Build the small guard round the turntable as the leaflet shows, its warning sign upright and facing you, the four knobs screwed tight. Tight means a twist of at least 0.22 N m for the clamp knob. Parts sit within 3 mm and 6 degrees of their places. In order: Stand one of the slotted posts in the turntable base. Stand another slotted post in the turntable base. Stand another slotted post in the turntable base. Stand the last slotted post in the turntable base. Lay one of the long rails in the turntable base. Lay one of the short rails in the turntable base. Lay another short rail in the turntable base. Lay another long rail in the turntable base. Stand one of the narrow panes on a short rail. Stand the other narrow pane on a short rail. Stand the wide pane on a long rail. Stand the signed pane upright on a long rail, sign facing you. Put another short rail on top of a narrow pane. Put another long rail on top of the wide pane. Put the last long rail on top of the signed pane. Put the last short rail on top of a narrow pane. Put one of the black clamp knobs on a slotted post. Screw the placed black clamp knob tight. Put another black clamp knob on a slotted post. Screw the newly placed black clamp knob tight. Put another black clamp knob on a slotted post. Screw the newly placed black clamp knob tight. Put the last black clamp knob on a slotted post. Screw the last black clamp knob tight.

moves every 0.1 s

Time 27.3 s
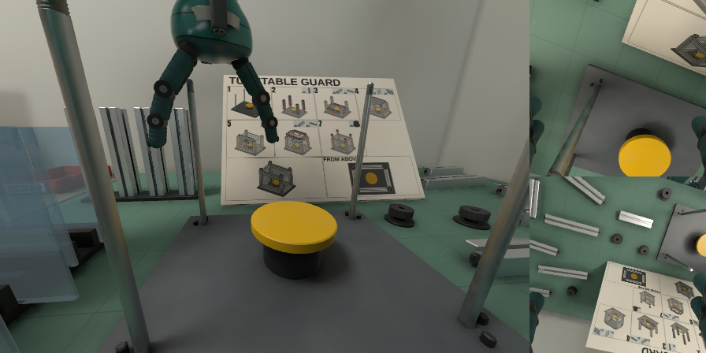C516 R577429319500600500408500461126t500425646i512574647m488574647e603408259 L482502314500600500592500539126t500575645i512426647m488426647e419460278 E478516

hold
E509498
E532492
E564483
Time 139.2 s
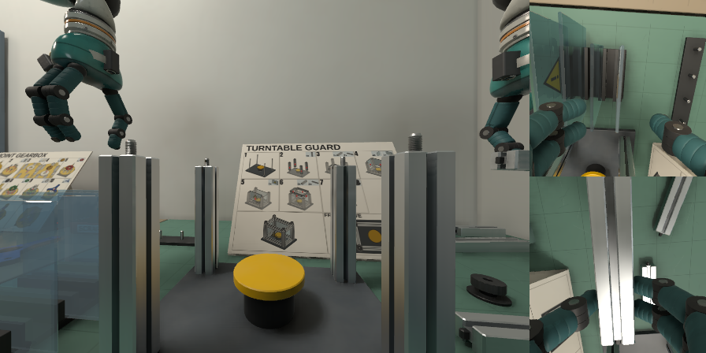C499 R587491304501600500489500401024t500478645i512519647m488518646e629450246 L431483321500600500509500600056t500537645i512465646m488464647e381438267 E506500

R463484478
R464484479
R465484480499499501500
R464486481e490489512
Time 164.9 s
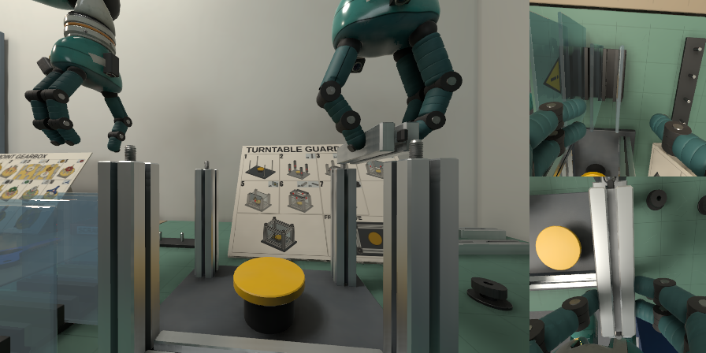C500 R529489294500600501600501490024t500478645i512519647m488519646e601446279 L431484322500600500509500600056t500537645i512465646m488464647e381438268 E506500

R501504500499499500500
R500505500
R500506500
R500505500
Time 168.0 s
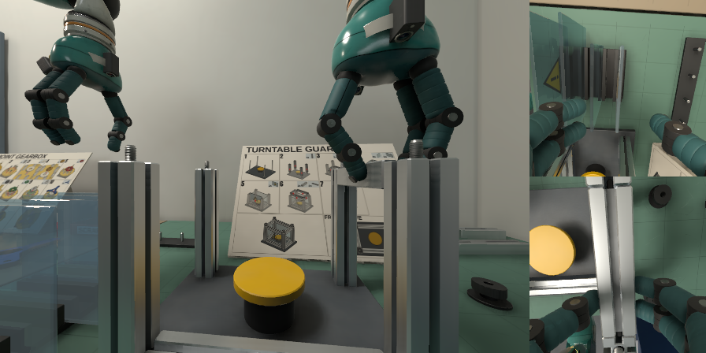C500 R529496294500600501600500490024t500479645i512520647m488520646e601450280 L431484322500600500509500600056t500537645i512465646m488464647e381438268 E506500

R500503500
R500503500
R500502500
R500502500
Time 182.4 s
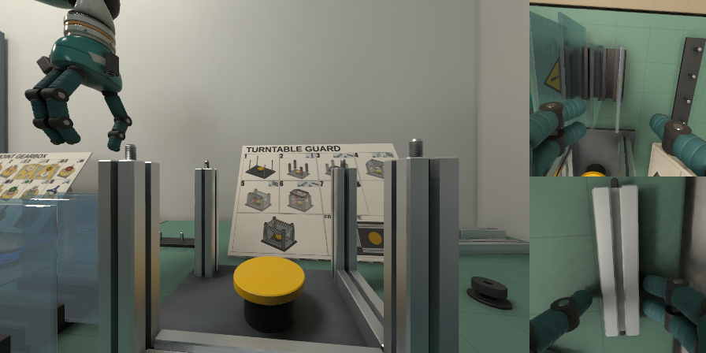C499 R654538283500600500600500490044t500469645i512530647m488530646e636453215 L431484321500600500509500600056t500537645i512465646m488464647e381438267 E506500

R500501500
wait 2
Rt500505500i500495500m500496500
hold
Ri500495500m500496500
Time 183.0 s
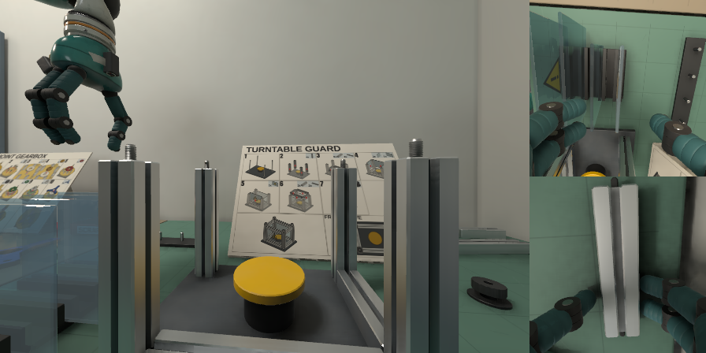C499 R654538283500600500600500490037t500473645i512526647m488527646e636453215 L431484321500600500509500600056t500537645i512465646m488464647e381438267 E506500

Rt500505500i500495500m500496500
Ri500495500m500496500
Rt500504500i500495500m500496500
Rt500504500i500495500m500496500
Rt500499500i500500499m500496500
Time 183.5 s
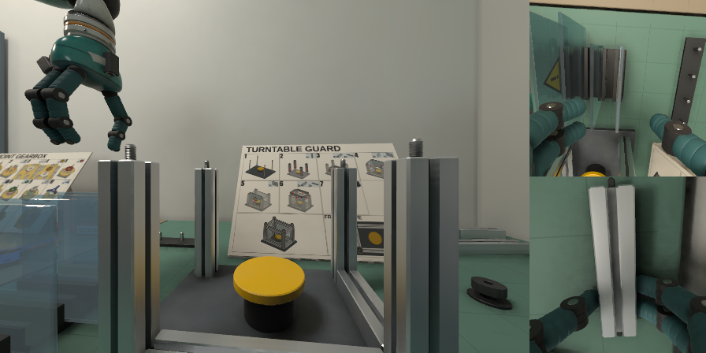C499 R654538283500600500600500490028t500477646i512522647m488522646e636453215 L431484321500600500509500600056t500537645i512465646m488464647e381438267 E506500

Rt500502499i500497499m500499500
Rt500512496i500490497m500492498
Rt500523491i500483494m500485495
Rt500527488i500479492m500481492
R500498500
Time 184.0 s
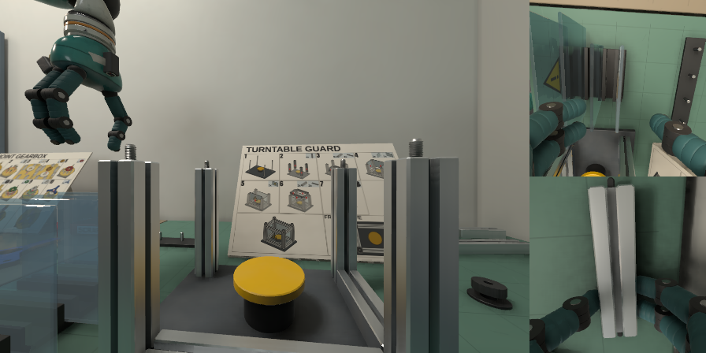C499 R654538283500600500600500490024t500479645i512521646m488521646e636453215 L431484321500600500509500600056t500537645i512465646m488464647e381438267 E506500

R500494500i500478492m500480493
R500488500
R500482500m500481493
R497477500
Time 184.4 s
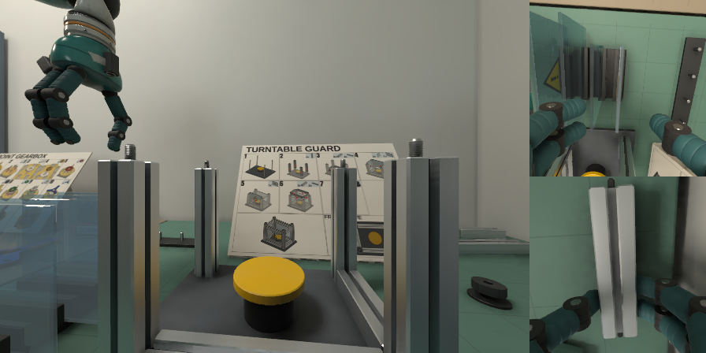C499 R654533283500600500600500490024t500479645i512520646m488520646e636451214 L431484321500600500509500600056t500537645i512465646m488464647e381438267 E506500

R492475500
R485475500
R474476501
R465476501
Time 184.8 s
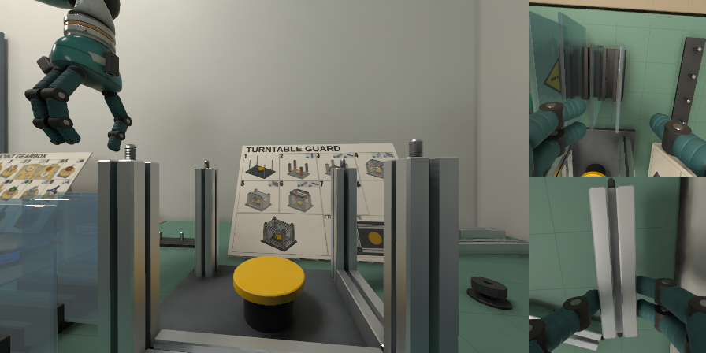C499 R647522283500600500600500490024t500479645i512520646m488520646e635449211 L431484321500600500509500600056t500537645i512465646m488464647e381438267 E506500

R461475501
R459474502
R460474502501500501500
R460474502
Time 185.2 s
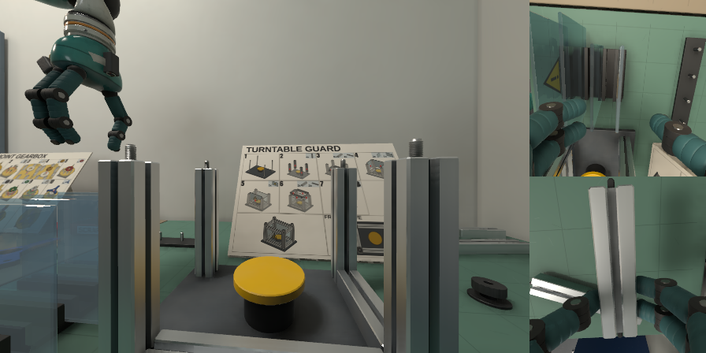C499 R629511284500600501600500490024t500479645i512520646m488520646e634447209 L431484321500600500509500600056t500537645i512465646m488464647e381438267 E506500

R459474502
R458474503
R458474503
R459474503
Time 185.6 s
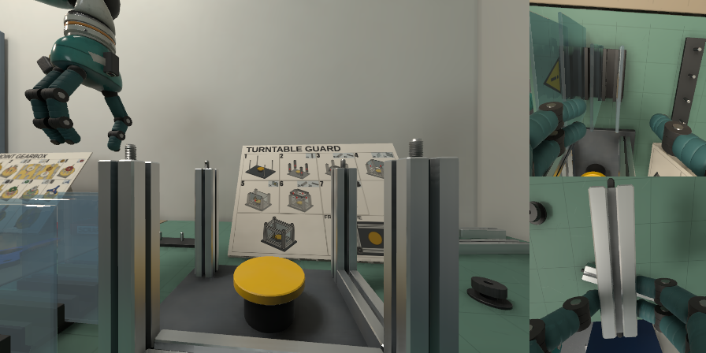C499 R611499285500600501600500490024t500479645i512520646m488520646e635448214 L431484321500600500509500600056t500537645i512465646m488464647e381438267 E506500

R459474502
R458475502
R458477503e497504534
R458481504e494502537
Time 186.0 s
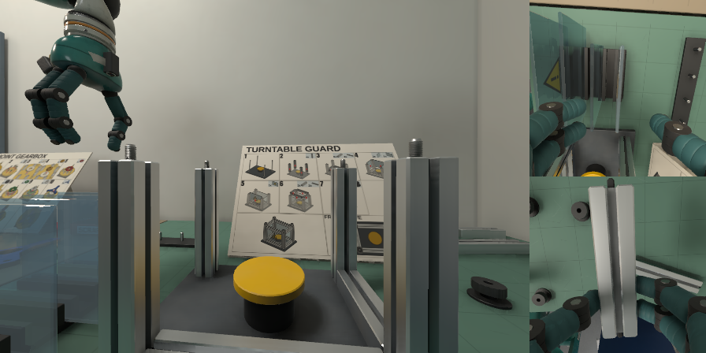C499 R593489286500600501600500490024t500480645i512520646m488520646e635451227 L431484321500600500509500600056t500537645i512465646m488464647e381438267 E506500

R457485504
R455489504
R453492504501499501500
R453495504
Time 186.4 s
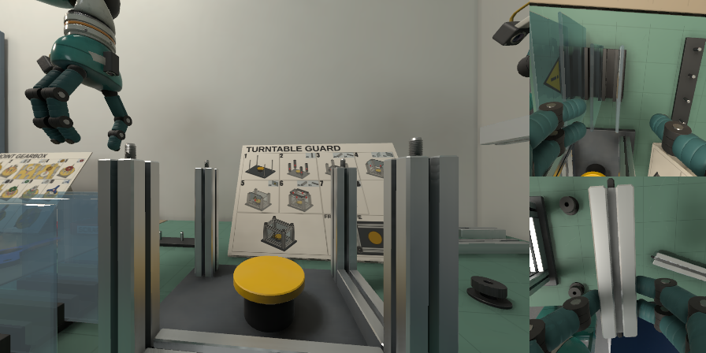C499 R573483288500600502600500491024t500480645i512520646m488520646e629451246 L431484321500600500509500600056t500537645i512465646m488464647e381438267 E506500

R453498503500500500500e477492538
R452499503e473487536
R450499504e469490537
R449500505e466489535
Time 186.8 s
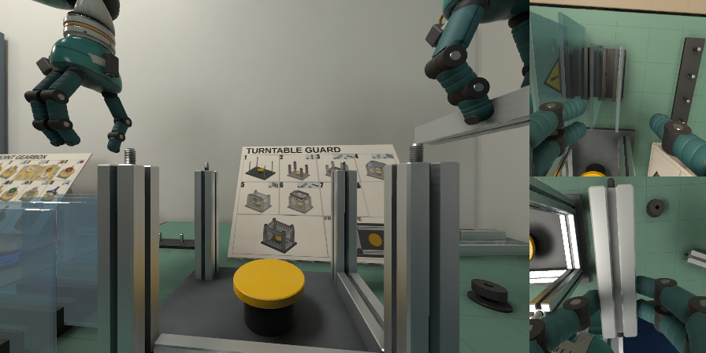C500 R552483291500600502600500491024t500480645i512520646m488520646e618448265 L431484322500600500509500600056t500537645i512465646m488464647e381438268 E506500

R450500505e464485530
R450498505e463484526
R452501504
R452500505
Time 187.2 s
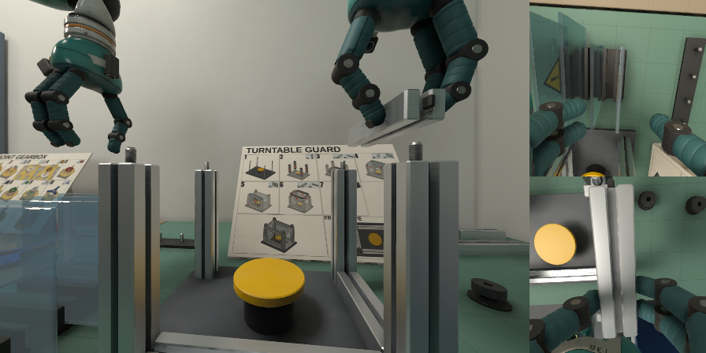C500 R530483293500600501600500491024t500480645i512520646m488520646e601443278 L431484322500600500509500600056t500537645i512465646m488464647e381438268 E506500

R453499506
R454501505t500524489i500479492m500480492
R453500505
R453500504e456493511
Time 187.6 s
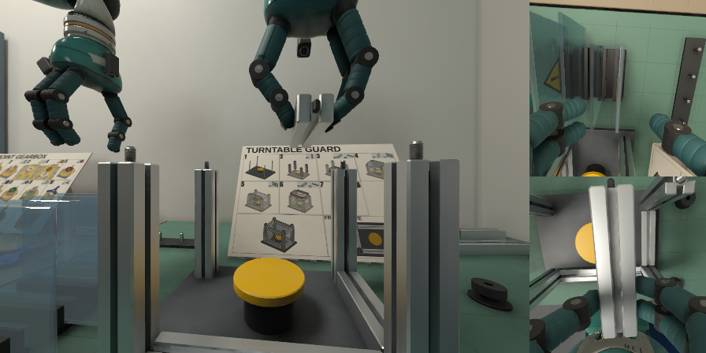C500 R509483295500600501600500491024t500479645i512520646m488520646e581441286 L431484322500600500509500600056t500537645i512465646m488464647e381438268 E506500

R452500504
R452500504
R453498504
R457499504
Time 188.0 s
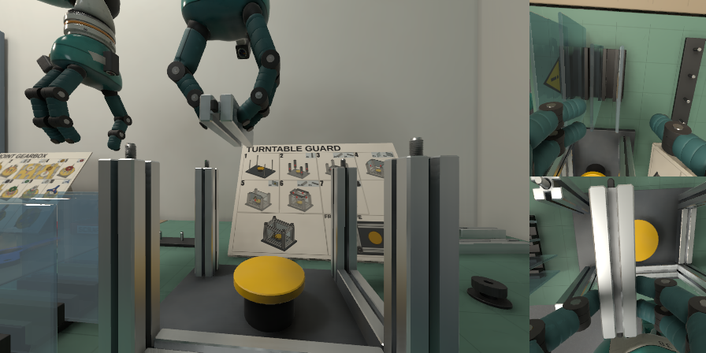C500 R487486296500600501600500491024t500479645i512520646m488520646e559442288 L429487321500600500509500600056t500537645i512465646m488464647e379442267 E506500

R463499504
R472502503
R483508502
R491512501
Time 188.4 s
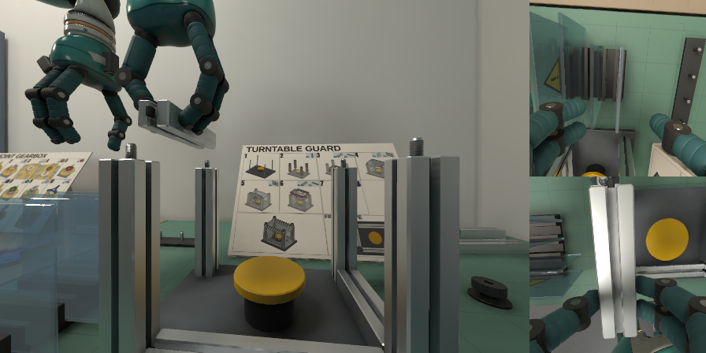C500 R474487297500600502600500491024t500479645i512520646m488520646e547442287 L429487321500600500509500600056t500537645i512465646m488464647e379442267 E506500

R497512500
R500509499
R500504500
R500501500
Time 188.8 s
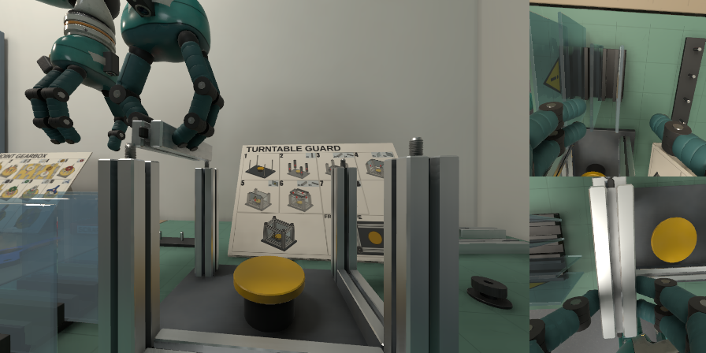C499 R475488297500600502600500491024t500479645i512520646m488520646e548441288 L431484321500600500509500600056t500537645i512465646m488464647e381438267 E506500

hold
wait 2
R500500501
hold
R499501501
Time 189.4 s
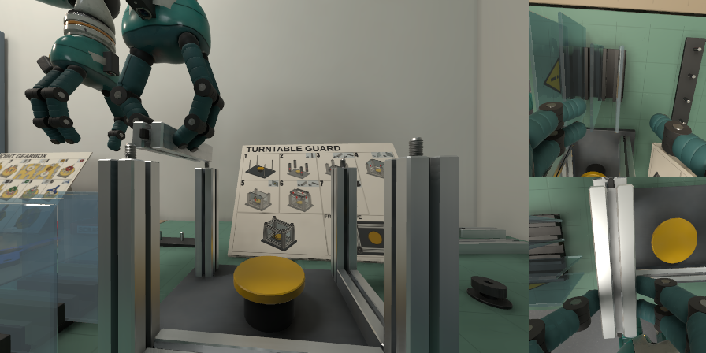C499 R475488297500600502600500491024t500479645i512520646m488520646e548441288 L431484321500600500509500600056t500537645i512465646m488464647e381438267 E506500

R498502501500501499500
R498504501
R499504501
R500504500
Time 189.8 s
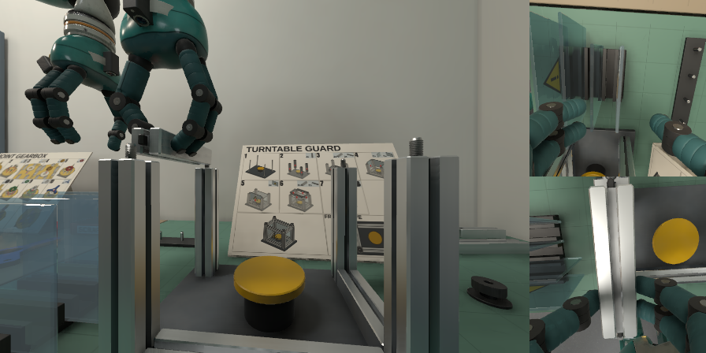C500 R472493298501600502599500490024t500479645i512520646m488520646e545445288 L429487321500600500509500600056t500537645i512465646m488464647e379442267 E506500

R500504500
R500504500
R500504500
R500505500
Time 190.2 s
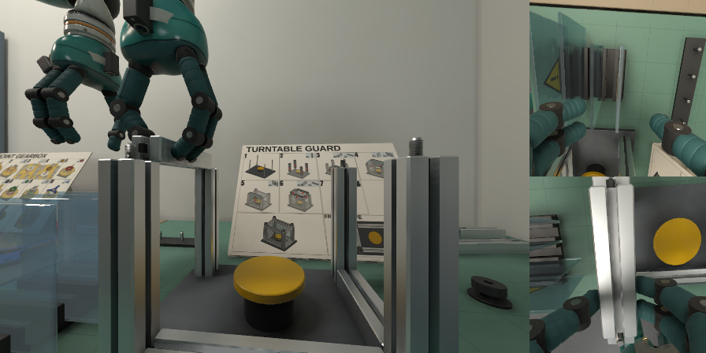C499 R474491298501600502599500490024t500479645i512520646m488520646e547443289 L431484321500600500509500600056t500537645i512465646m488464647e381438267 E506500

R500505500
R500504500
R500504500
R500504500
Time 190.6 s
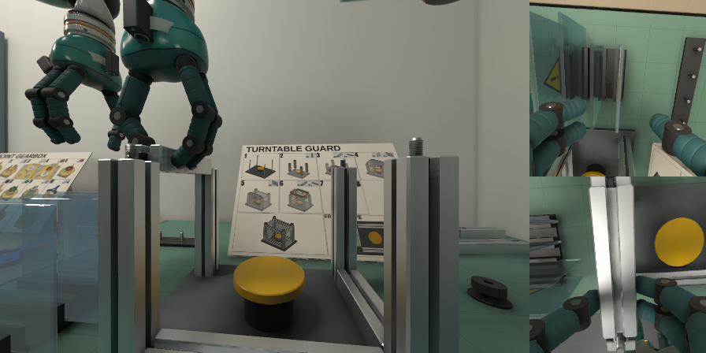C499 R474493298501600502599500490024t500479645i512520646m488520646e547444289 L431484321500600500509500600056t500537645i512465646m488464647e381438267 E506500

R500504500
R500504500
R500505500
R500505500
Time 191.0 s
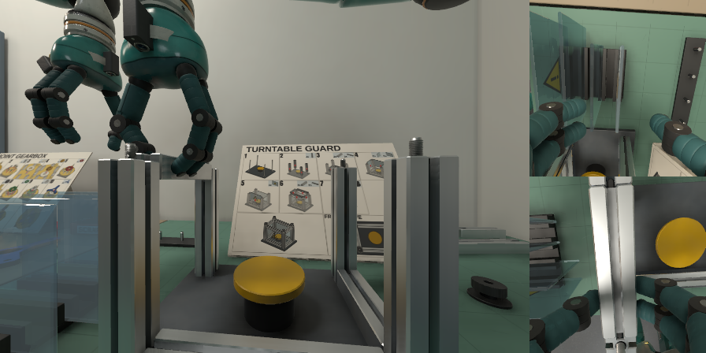C499 R474495298501600502599500490024t500479645i512520646m488520646e547445290 L431484321500600500509500600056t500537645i512465646m488464647e381438267 E506500

R500504499
R500504499
R500504500
R500503500
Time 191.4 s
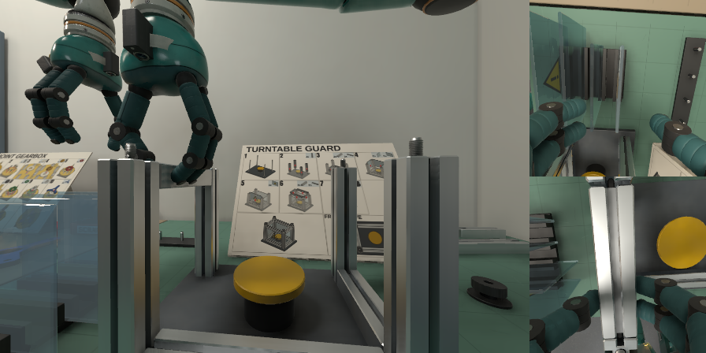C499 R474497298501600502599500490024t500479645i512520646m488520646e548446290 L431484321500600500509500600056t500537645i512465646m488464647e381438267 E506500

R500502500
R500502500
hold
hold
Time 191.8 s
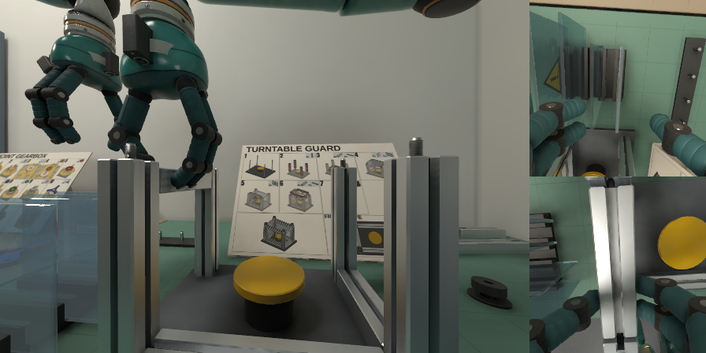C499 R474498298501600502599500490024t500479645i512520646m488520646e548446290 L431484321500600500509500600056t500537645i512465646m488464647e381438267 E506500

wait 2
R500501500
R500504500
R501505501
R501505501
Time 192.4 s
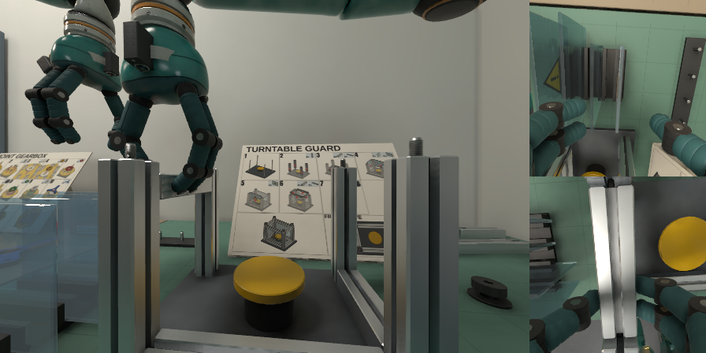C499 R474500298501600502599500490024t500479645i512520646m488520646e548447290 L431484321500600500509500600056t500537645i512465646m488464647e381438267 E506500

R500505501
R500506500
R500506500
R501505500
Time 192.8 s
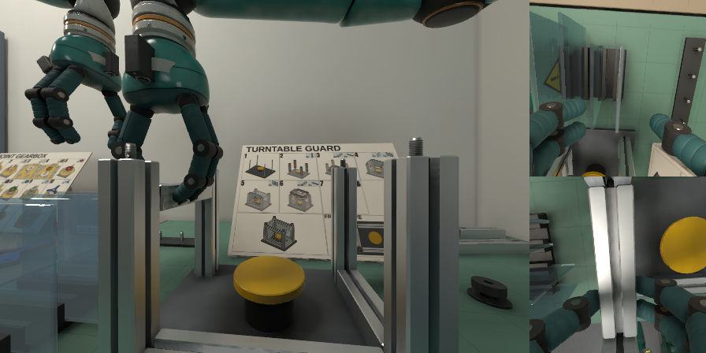C499 R474503298501600502599499490024t500479645i512520646m488520646e548448291 L431484321500600500509500600056t500537645i512465646m488464647e381438267 E506500

R500505500
R500505500
R500505500499500501500
R500505500
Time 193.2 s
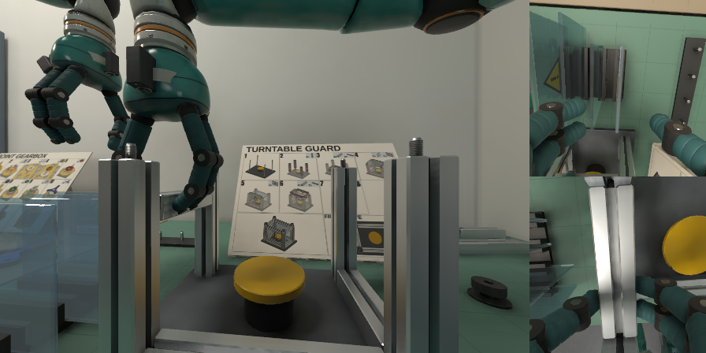C500 R473508298500600501599500490024t500479645i512520646m488520646e547453291 L429487321500600500509500600056t500537645i512465646m488464647e379442267 E506500

R500505500500500500500
R500506500
R500506500
R500506500
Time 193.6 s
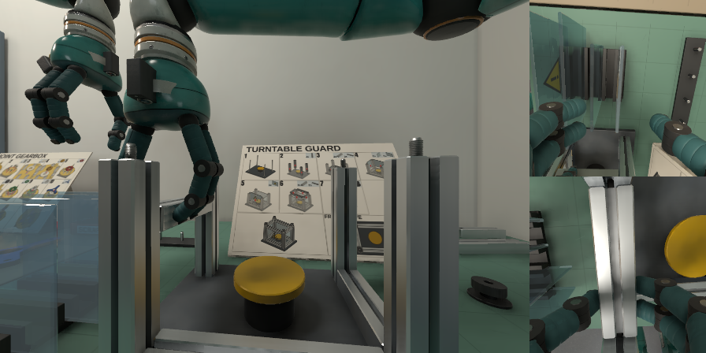C500 R473511298500600501599500490024t500479645i512520646m488520646e547455292 L429487321500600500509500600056t500537645i512465646m488464647e379442267 E506500

R500505500
R500505500
R500505500
R500505500
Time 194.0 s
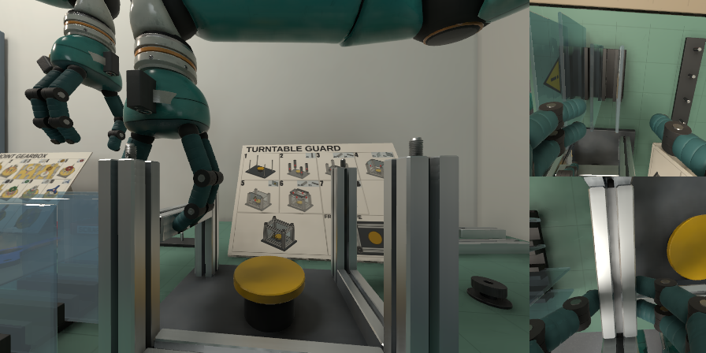C499 R474510298500600501599500490024t500479645i512520646m488520646e548452292 L431484321500600500509500600056t500537645i512465646m488464647e381438267 E506500

R500505500
R500505500
R500505500
R500505500
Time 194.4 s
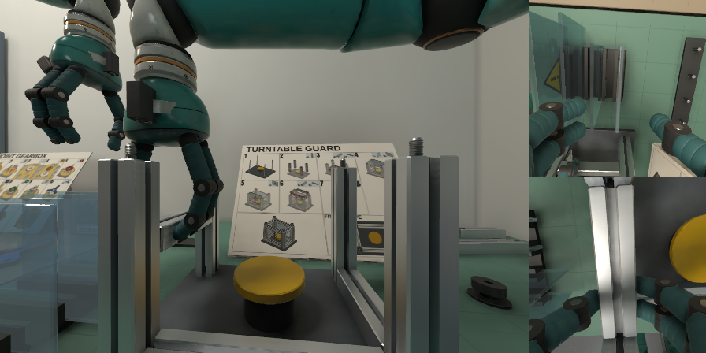C499 R474512298500600501599500490024t500479645i512520646m488520646e548454292 L431484321500600500509500600056t500537645i512465646m488464647e381438267 E506500

R500506499
R500506499t500524490m500479491
R500505500
R500505500
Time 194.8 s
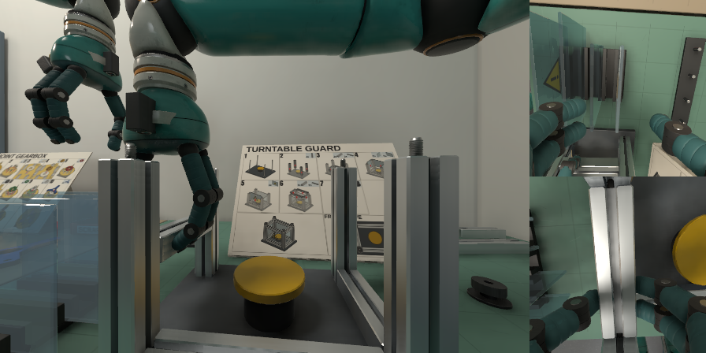C499 R474515298500600501600500490024t500479645i512520646m488520646e549455293 L431484321500600500509500600056t500537645i512465646m488464647e381438267 E506500

R500505500
R499505501
R499505501
R500506500
